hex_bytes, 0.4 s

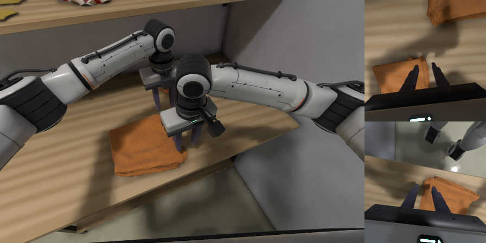R 12 426 251, -3 100 6, -91 0 -42, 44. L -65 427 418, -4 100 6, 91 1 42, 44. Base. Head -3 52. Camera 1294, 0 78 62, 100 0 0

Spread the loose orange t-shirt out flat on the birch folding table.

80580489B7C583C803A7D80E7FF89B82F7DE804A198047FF800800800
